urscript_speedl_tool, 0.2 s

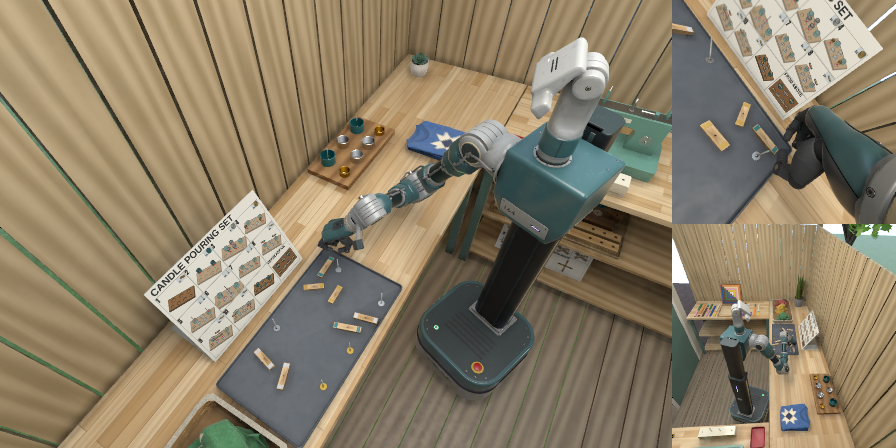R -69 1082 722, 1 100 -1, -99 1 17, 5, tips 17 33 107, 18 61 108, 7 43 74, -10 41 66, -21 39 59. Base. Camera 1187, -5 79 61, 100 6 0

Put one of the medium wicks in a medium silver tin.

speedl(in_tool([-0.004, 0.000, 0.002, 0.00, 0.00, 0.00]), a=5)
rq_move(242)
set_thumb([0.000, 0.000, 0.000])
set_index([0.000, 0.000, 0.000])
set_middle([0.000, 0.000, 0.000])
set_ring([0.000, 0.000, 0.000])
set_little([0.000, 0.000, 0.000])
set_base([0.000, 0.000, 0.00])
